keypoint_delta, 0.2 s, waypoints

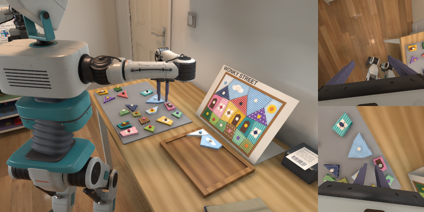R 21 609 1088, 0 100 -1, 98 0 -21, 31. L -686 405 1159, 0 100 0, 93 0 37, 128. Base. Camera 1451, 0 52 86, 100 0 0

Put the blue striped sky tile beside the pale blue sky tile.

R473499539499500497501500507 L500500500500500500500500500 B500500500
